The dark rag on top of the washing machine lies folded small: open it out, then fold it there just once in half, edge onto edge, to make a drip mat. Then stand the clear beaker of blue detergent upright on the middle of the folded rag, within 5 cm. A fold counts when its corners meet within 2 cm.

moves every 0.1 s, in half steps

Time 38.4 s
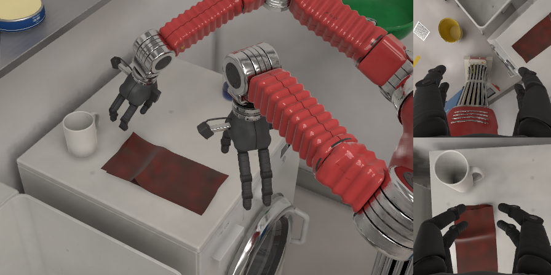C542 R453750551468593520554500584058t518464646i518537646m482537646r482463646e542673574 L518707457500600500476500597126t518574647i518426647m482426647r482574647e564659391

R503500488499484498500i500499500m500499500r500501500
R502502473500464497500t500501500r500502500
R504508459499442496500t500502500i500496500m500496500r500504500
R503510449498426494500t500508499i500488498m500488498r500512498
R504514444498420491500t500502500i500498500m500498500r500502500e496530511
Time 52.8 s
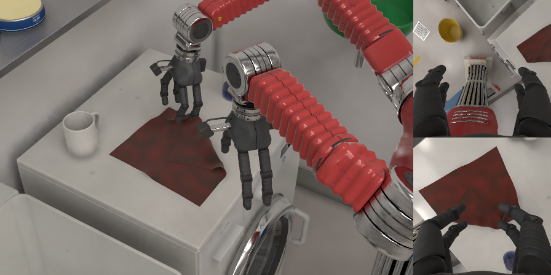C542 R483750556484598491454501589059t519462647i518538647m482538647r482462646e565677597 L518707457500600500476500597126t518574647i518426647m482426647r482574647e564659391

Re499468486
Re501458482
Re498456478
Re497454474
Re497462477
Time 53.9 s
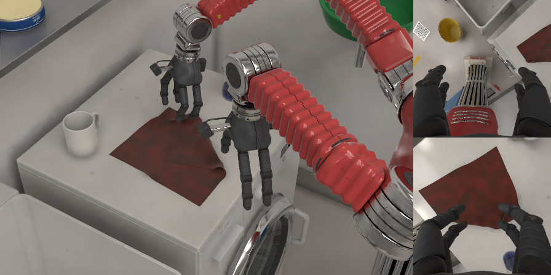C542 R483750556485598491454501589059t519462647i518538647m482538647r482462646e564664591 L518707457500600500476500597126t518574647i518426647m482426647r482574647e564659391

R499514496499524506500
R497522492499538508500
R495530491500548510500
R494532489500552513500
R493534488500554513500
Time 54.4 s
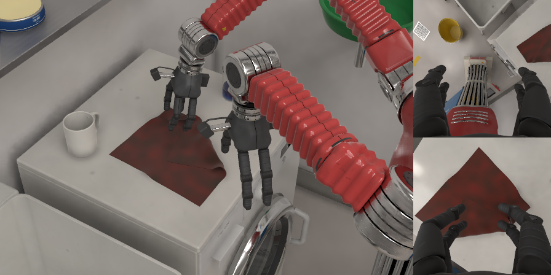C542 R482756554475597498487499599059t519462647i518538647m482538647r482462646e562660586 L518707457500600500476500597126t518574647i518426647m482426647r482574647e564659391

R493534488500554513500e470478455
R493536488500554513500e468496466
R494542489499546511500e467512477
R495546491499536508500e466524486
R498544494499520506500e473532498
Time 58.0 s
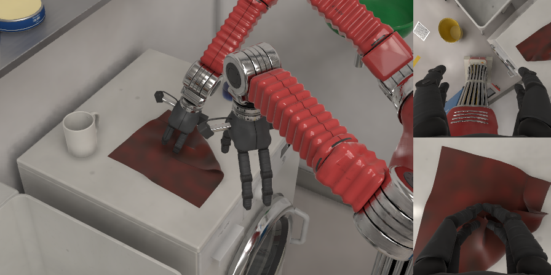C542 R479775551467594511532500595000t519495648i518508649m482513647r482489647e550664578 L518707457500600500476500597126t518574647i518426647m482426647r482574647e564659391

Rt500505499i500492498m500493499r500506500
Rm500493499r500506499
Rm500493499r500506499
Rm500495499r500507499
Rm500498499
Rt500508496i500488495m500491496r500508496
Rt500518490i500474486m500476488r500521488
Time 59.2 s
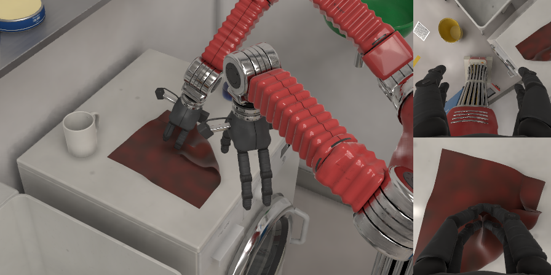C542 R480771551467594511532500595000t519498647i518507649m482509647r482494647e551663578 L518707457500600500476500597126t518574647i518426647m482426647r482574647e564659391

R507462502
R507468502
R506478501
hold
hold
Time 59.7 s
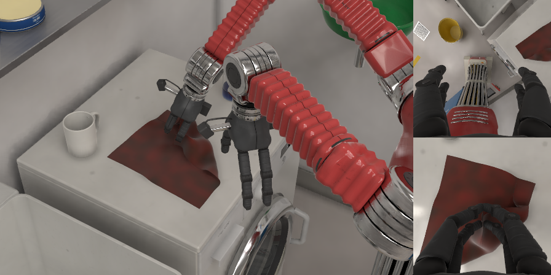C542 R481766552467594511532500595000t519498647i518507649m482509647r482494647e555660580 L518707457500600500476500597126t518574647i518426647m482426647r482574647e564659391

hold
hold
R501496502
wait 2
R507488499499494498500t500529480i500456467m500459471r500539471
R514478502499484496500t500524485i500463475m500466479r500532479
R524464504498474494500t500518490i500471483m500474486r500525486
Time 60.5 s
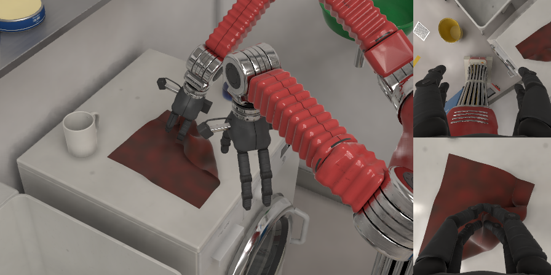C542 R482764552468594509527500596000t519498647i518507649m482509647r482494647e557660582 L517707457500600500476500597126t518574647i518426647m482426647r482574647e564659391

R532458505498466491500t500515493i500475487m500478490r500520490
R543458507499462488500t500513494i500479490m500482492r500517492
R553466509499462488500t500511495i500481491m500484493r500514493
R562474515499462488500t500510495i500483492m500486494r500512494
R571484516501462489500t500509496i500484493m500487495r500511495
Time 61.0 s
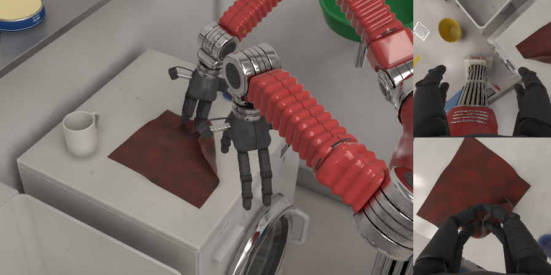C542 R494756554475597498495501600000t519497648i518507649m482509648r482493647e572664595 L518707457500600500476500597126t518574647i518426647m482426647r482574647e564659391

R572496517503462488500i500485493m500488495r500510495
R574508516503460488500t500508496i500486494m500489495r500510496
R574520516503462488500i500487494m500490496r500509496
R571530516504462489500
R564542513504462489500t500508497
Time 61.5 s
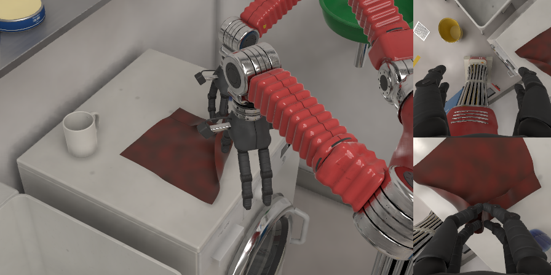C542 R512759558486599494461500592000t519496648i518507649m482509648r482492647e584670604 L518707457500600500476500597126t518574647i518426647m482426647r482574647e564659391

R557550511505462491500m500491496r500508496
R547554509505468491500i500488495r500508497
R540552509504474492500
R528538506503482495500
R518524504502490499500
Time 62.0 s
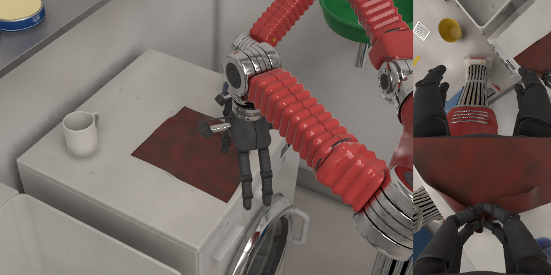C542 R523772561494600495438501579000t519496648i518508649m482509648r482492648e585673606 L518707457500600500476500597126t518574647i518426647m482426647r482574647e564659391

R508510501502496499500t500507497
Re496496498
R503498500500500500500
R503498500
hold
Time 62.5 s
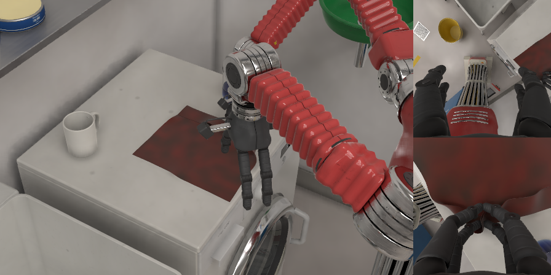C542 R525774561495600495437500578000t519496648i518508649m482509648r482492648e585673605 L518707457500600500476500597126t518574647i518426647m482426647r482574647e564659391

hold
R500498500
hold
hold
hold
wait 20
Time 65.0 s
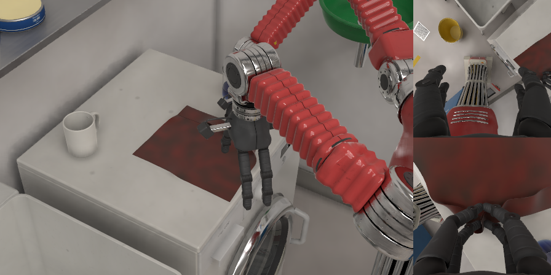C542 R524774561495600495437500578000t519496648i518508649m482509648r482492648e585673605 L518707457500600500476500597126t518574647i518426647m482426647r482574647e564659391

L500512516502506506500t500498500i500503500m500503500r500497500
L497530535505512513500t500496501i500507502m500507502r500493502
L492552557509520521500t500484505i500523506m500523506r500477506
L490566571511524527500t500498500i500501500m500501500r500499500
L489576580511526530500t500499499i500499498m500499498r500501498
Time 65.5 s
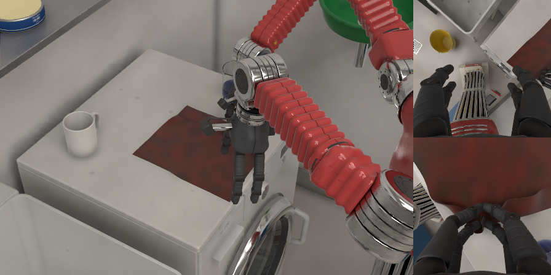C542 R524774561495600495437500578000t519496648i518508649m482509648r482492648e585673605 L515717467487599506489493599108t518564650i518440650m482440650r482560650e562663392

L490576581512528531500t500500497i500497496m500497496r500503496
L489574580512528531500t500493499i500505498m500505498r500495498
L490574579512528531500t500490499i500509499m500509499r500491499
L496576579509528531500t500490500i500510500m500510500r500490500
L502576580506528533500t500492500i500511500m500511500r500489500
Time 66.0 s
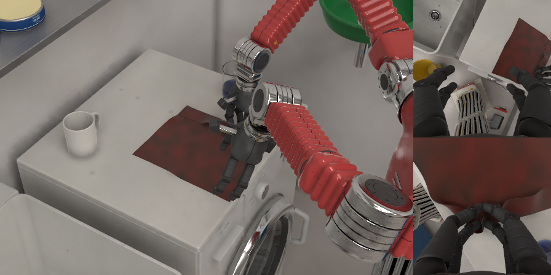C542 R524774561495600495437500578000t519496648i518508649m482509648r482492648e585673605 L512737488465591520517485597097t518556647i518444647m482444647r482556647e557671399

L506578579503530536500t500494500i500511500m500511500r500489500e488524555
L509578579501530537500t500495500i500511500m500511500r500489500e489526564
L512578580500530538500t500494500i500511500m500511500r500489500
L512574577500528536500t500493500i500511500m500511500r500489500
L511562563501524530500t500492500i500511500m500511500r500489500
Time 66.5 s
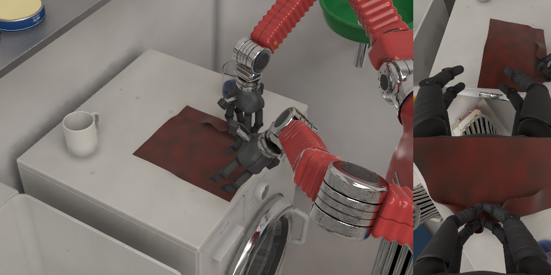C542 R524774561495600495437500578000t519496648i518508649m482509648r482492648e585673605 L513758509445577532545495589070t518546647i518460647m482460647r482540647e554680415

L507544545500516523500t500492500i500505500m500505500r500495500
L504522525500508513500t500492500i500505500m500505500r500495500
L502508509501504504500
Lt500495500
Lt500496499i500506499m500506499r500494499
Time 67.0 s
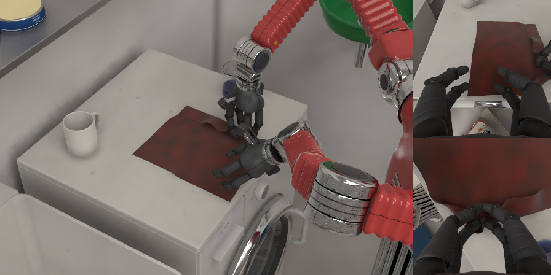C542 R524774561495600495437500578000t519496648i518508649m482509648r482492648e585673605 L513764515440571537552500585052t518536647i518468647m482468647r482532647e553685420

Lt500491498i500513497m500513497r500487497
Lt500498500i500499500m500499500r500501500
L503496500
L503494500
hold
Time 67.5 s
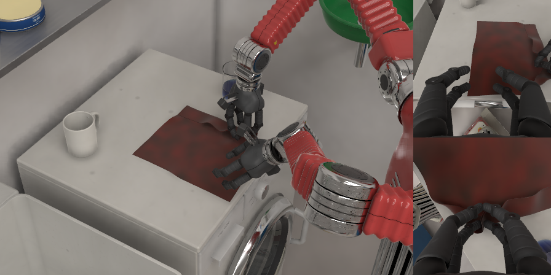C542 R524774561495600495437500578000t519496648i518508649m482509648r482492648e585673605 L514764516440571537552500585047t518532647i518469647m482469647r482531647e553685420

hold
hold
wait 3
L501506502
L504516502t500499500i500501500m500501500r500499500
L505528503e493534501
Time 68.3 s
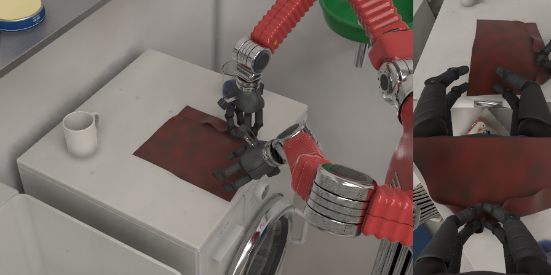C542 R524774561495600495437500578000t519496648i518508649m482509648r482492648e585673605 L514766516440571537552500585047t518532647i518469647m482469647r482532647e553686421

L505532503e492548499
L504530502e493544501
L501522502
hold
L503502500
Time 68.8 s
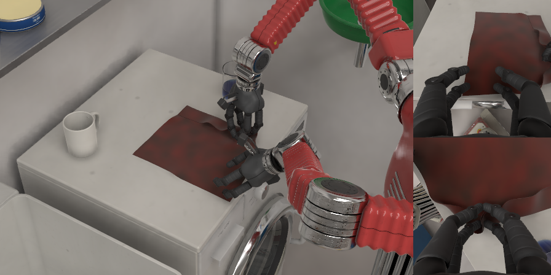C542 R524774561495600495437500578000t519496648i518508649m482509648r482492648e585673605 L514772516440571537552500585046t518531647i518469647m482469647r482531647e551694421

hold
hold
hold
L500504500
L500510500
L500510500
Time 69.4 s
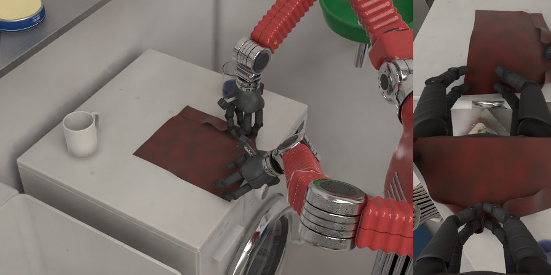C542 R524774561495600495437500578000t519496648i518508649m482509648r482492648e585673605 L514774516440571537552500585046t518531647i518469647m482469647r482531647e551695421

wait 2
Lm500499500
Lt500496500i500504500m500503500r500496500
Lt500495500i500505500m500505500r500495500
Lt500495500i500505500r500495500
Lt500495500i500505500m500505500r500495500
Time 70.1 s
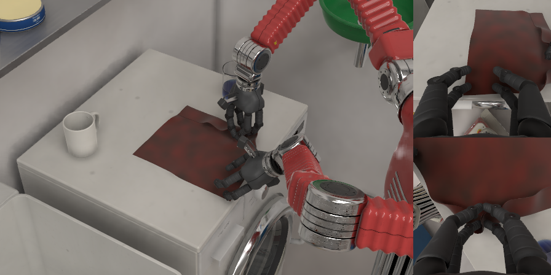C542 R525774561495600495437500578000t519496648i518508649m482509648r482492648e585673605 L514774516440571537552500585037t518527647i518473647m482472647r482528647e551696421

Lt500495500i500505500m500505500r500495500
Lt500495500i500505500m500505500r500495500
Lt500495500i500505500m500505500r500495500
Lt500495500i500505500m500505500r500494500
Lt500495500i500505500m500505500r500494500
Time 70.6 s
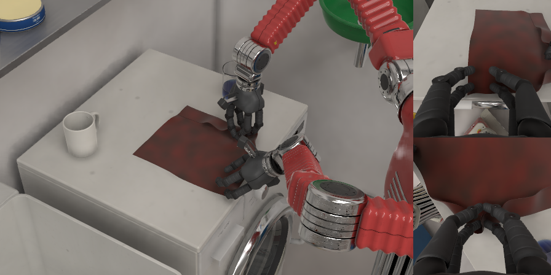C542 R525774561495600495437500578000t519496648i518508649m482509648r482492648e585673605 L514774516440571537552500585022t518519647i518480647m482478647r482523647e551696421

Lt500495500i500505500m500505500r500494500
Lt500495500i500505500m500505500r500494500
Lt500495500i500505500m500505500r500493499
L502500499t500495500i500505500m500506500r500493499
Lt500495500i500505500m500506500r500493499
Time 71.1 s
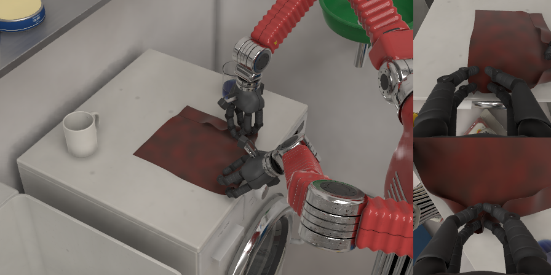C542 R525774561495600495437500578000t519496648i518508649m482509648r482492648e585673605 L515774516440571537552500585007t518511647i518488647m482483647r482518647e551696421

Lt500495500i500505500m500507499r500493499
Lt500495500i500505500m500507499r500493499
Lt500495500i500505500m500507499r500493499
Lt500495500i500506500m500506500r500493500
L500500500t500494499i500507499m500506499r500493499
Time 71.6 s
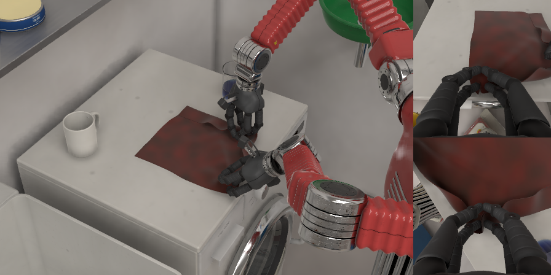C542 R525774561495600495437500578000t519496648i518508649m482509648r482492648e585673605 L515774516440571537552500585000t518505648i518492648m482489647r482513648e551695421

Lt500495499i500508499m500507499r500492499
Rm500492497 Li500508498m500508499r500491499
Lr500492499
Li500507497r500496498
Lt500487494i500518491m500514493r500484492
Lt500477487i500533480m500528482r500470482
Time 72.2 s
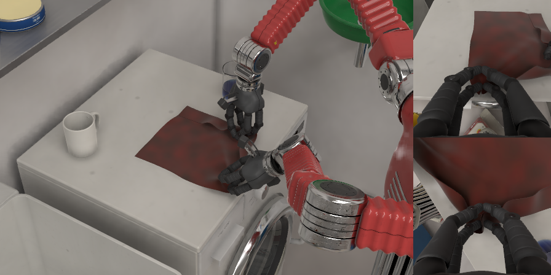C542 R525774561495600495437500578000t519496648i518508649m482509648r482492648e585673605 L515774516440571537553500585000t518504648i518493649m482495647r482509648e551695421

Lt500468479i500544467m500539470r500458470
Lt500467476i500547463m500541467r500455466
Lm500538470r500459469
Lt500468477r500459468
hold
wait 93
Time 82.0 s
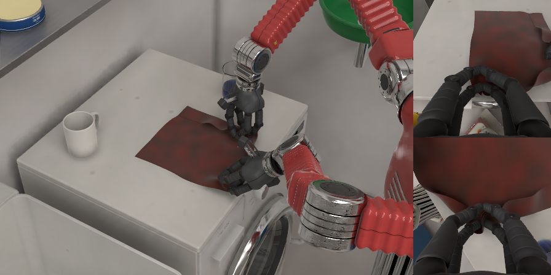C542 R525774561495600495437500578000t519496648i518508649m482509648r482492648e585673605 L515774516440571537552500585000t518502647i518494649m482498645r482507647e551696421

hold
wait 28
R502496496500504500500t500514493i500478489m500481491r500518491 L501492502499500498500
R500496490498508501500t500524486i500464478m500468481r500532481 L500486503498500497500
R499494483498514504500t500533477i500453463m500457467r500543467 L499478506495500494500
R501492479498518504500t500532477i500453462m500457467 L499474506494500492500e501492502
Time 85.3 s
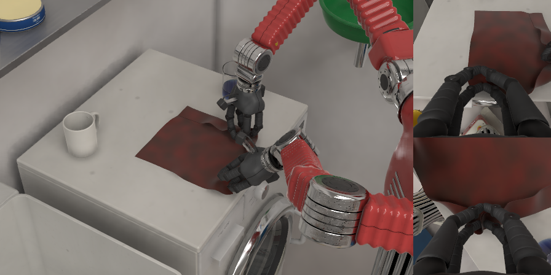C542 R524773558493600495443500582000t519498647i518507649m482508647r482493647e585673605 L514771517442574535552500585000t518502647i518494649m482498645r482507647e551694422

R502490480498516504500 L502474506494500492500e500500500
R502494486498512501500 L502482503497500492500e498510494
R499494493498506501500m500457468 L500488503
hold
hold
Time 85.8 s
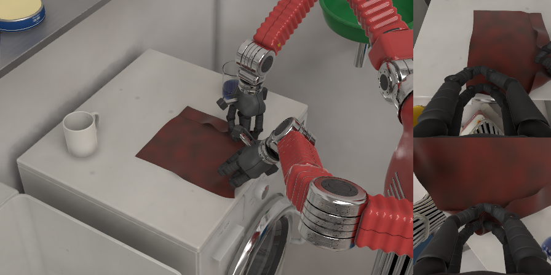C542 R524772556491599494449501586000t519499647i518507649m482508647r482493647e584673605 L514769518446577534552500585000t518502647i518494649m482498645r482507647e551694421

Lt500502499i500502498m500497501r500499500
Lt500503499i500501498r500501500
Lt500503499m500497501
Lt500493495i500512493m500510495r500489494
Lt500496497i500507495m500506496r500492496
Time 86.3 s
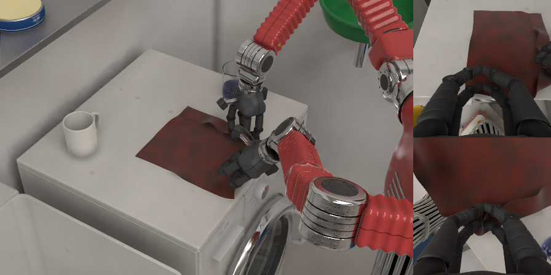C542 R524772556491599494449501586000t519499647i518507649m482508647r482493647e584673605 L514769518446577534552500585000t518506646i518494647m482495646r482507646e551694421

Lt500507499i500495499m500493499r500505499
Lt500517501i500484501m500483501r500515501
Lt500517501i500483501m500482501r500516501
Lt500511501m500487501
Lt500503500m500495500
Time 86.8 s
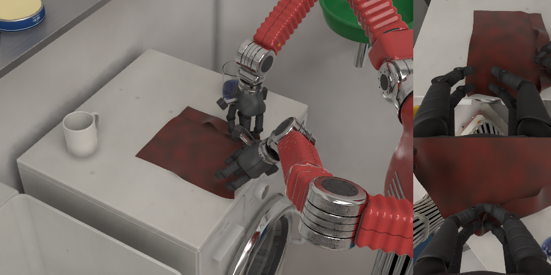C542 R524772556491599494449501586000t519499647i518507649m482508647r482493647e584673605 L514769518446577534552500585030t518523646i518478647m482477646r482522647e551694421

Li500498500
Lt500502500i500498500m500498500r500502500
Lt500505500i500495500m500495500r500505500
Lt500508500i500492500m500492500r500508500
Lt500509500i500490500m500490500r500510500
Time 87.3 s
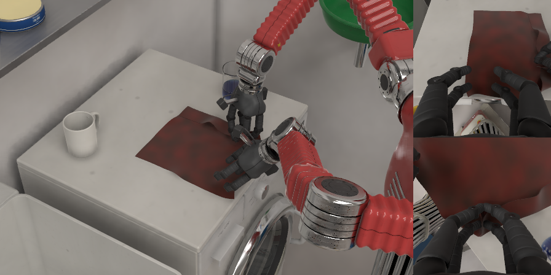C542 R524772556491599494449501586000t519499647i518507649m482508647r482493647e584673605 L514769518446577534552500585043t518530646i518471647m482471647r482529647e551694421

Lt500508500i500491500m500491500r500509500
hold
Li500497500
hold
hold
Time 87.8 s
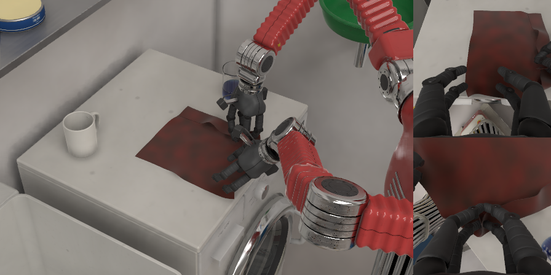C542 R524772556491599494449501586000t519499647i518507649m482508647r482493647e584673605 L514769518446577534552500585056t518536646i518464647m482464646r482536647e551694421

hold
hold
hold
L503498500
L504502502
